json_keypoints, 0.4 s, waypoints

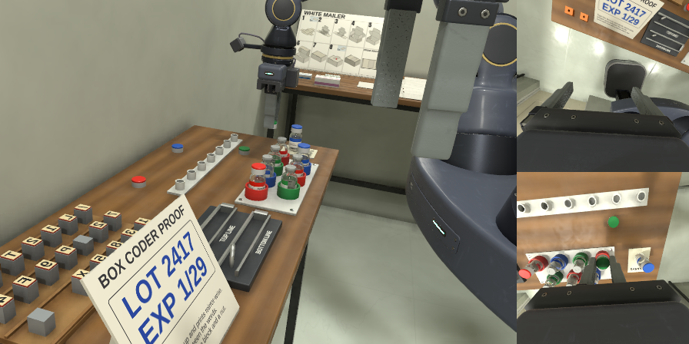R 412 -309 96, 0 -1 -100, -23 -97 0, 24. L 329 292 282, 0 0 -100, 0 -100 0, 110. Camera 425 597 353, 0 -92 -38, -100 -4 9
{"right": {"points": [412.1, -308.3, 215.5, 417.6, -287.5, 95.4, 407.3, -330.5, 95.6]}, "left": {"points": [328.9, 291.7, 402.4, 328.7, 226.9, 282.3, 328.7, 356.9, 282.5]}}

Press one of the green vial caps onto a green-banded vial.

{"right": {"points": [401.2, -257.8, 215.7, 405.7, -240.2, 95.7, 397.2, -275.7, 95.7]}, "left": {"points": [328.6, 291.7, 402.4, 328.4, 226.8, 282.4, 328.5, 356.8, 282.5]}}
